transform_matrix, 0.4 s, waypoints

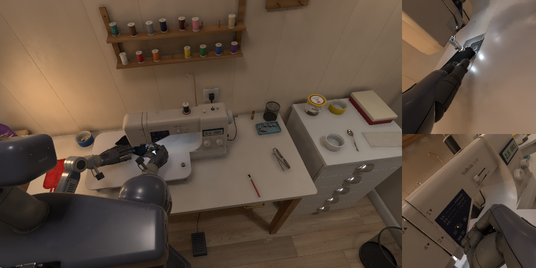R 488 -167 913, 90 35 -24, 36 -93 0, 0, tips 21 44 80, 18 46 124, 6 43 74, -10 40 66, -22 38 60. L 475 28 797, 14 -9 -99, -67 73 -16, 29, tips 56 -104 74, 27 -143 97, 5 -153 102, -18 -145 98, -40 -123 85. Base. Camera -173 -343 1749, 64 -5 -77, -12 -99 -4
right matrix: 0.226 0.363 0.904 0.488 0.089 -0.932 0.352 -0.167 0.970 0.001 -0.243 0.913; gripper: 0.000; thumb: 0.021 0.044 0.080; index: 0.018 0.046 0.124; middle: 0.006 0.043 0.074; ring: -0.010 0.040 0.066; little: -0.022 0.038 0.060
left matrix: -0.732 -0.666 0.144 0.475 -0.680 0.728 -0.089 0.028 -0.045 -0.162 -0.986 0.797; gripper: 0.029; thumb: 0.056 -0.104 0.074; index: 0.027 -0.143 0.097; middle: 0.005 -0.153 0.102; ring: -0.018 -0.145 0.098; little: -0.040 -0.123 0.085
base: 0.000 0.000 0.000

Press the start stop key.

right matrix: 0.230 0.369 0.900 0.488 0.092 -0.929 0.358 -0.167 0.969 0.000 -0.248 0.914; thumb: 0.022 0.044 0.080; index: 0.017 0.048 0.124; ring: -0.010 0.040 0.067; little: -0.022 0.039 0.059
left matrix: -0.741 -0.658 0.137 0.476 -0.670 0.738 -0.079 0.029 -0.049 -0.151 -0.987 0.801; gripper: 0.027; index: 0.027 -0.144 0.097; middle: 0.005 -0.149 0.106; little: -0.040 -0.122 0.085
base: 0.000 0.000 -0.001
